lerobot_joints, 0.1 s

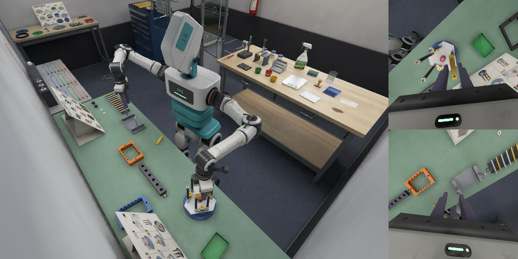R joints 139 65 -118 120 -65 96 101, 355 -295 1111, 0 0 -100, -77 -64 0, 37. L joints 120 60 -116 72 -76 94 -29, 502 471 1069, 0 0 -100, 63 78 0, 30. Torso joints 400. Base. Camera 863 730 1935, -53 -46 -71, -65 76 0
{"right_j1.pos": 139.1, "right_j2.pos": 65.1, "right_j3.pos": -117.7, "right_j4.pos": 119.6, "right_j5.pos": -64.6, "right_j6.pos": 95.9, "right_j7.pos": 101.4, "right_grip.pos": 29, "left_j1.pos": 119.5, "left_j2.pos": 59.7, "left_j3.pos": -116.4, "left_j4.pos": 72.1, "left_j5.pos": -76.4, "left_j6.pos": 94.0, "left_j7.pos": -29.4, "left_grip.pos": 23, "t1.pos": 399.7, "forward.pos": 0.0, "left.pos": 0.0, "turn_left.pos": 0.0}

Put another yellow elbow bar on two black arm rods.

{"right_j1.pos": 139.1, "right_j2.pos": 65.2, "right_j3.pos": -117.7, "right_j4.pos": 119.6, "right_j5.pos": -64.7, "right_j6.pos": 96.0, "right_j7.pos": 101.3, "right_grip.pos": 29, "left_j1.pos": 120.5, "left_j2.pos": 59.2, "left_j3.pos": -115.9, "left_j4.pos": 71.3, "left_j5.pos": -76.3, "left_j6.pos": 95.6, "left_j7.pos": -29.6, "left_grip.pos": 23, "t1.pos": 399.7, "forward.pos": -0.1, "left.pos": 0.0, "turn_left.pos": 0.0}
